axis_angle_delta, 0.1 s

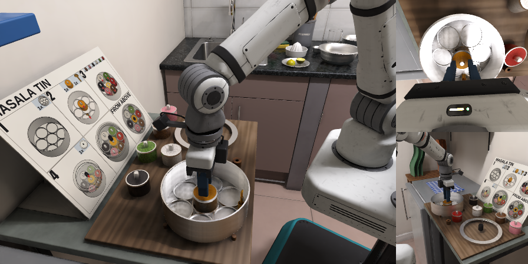R 312 467 80, 0 0 -100, 41 -91 0, 28. Camera 72 793 490, 51 -65 -56, -80 -60 -3

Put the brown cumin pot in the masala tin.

position: 0.0 0.0 1.8; rotation: -0.75 0.62 -0.22 0.1
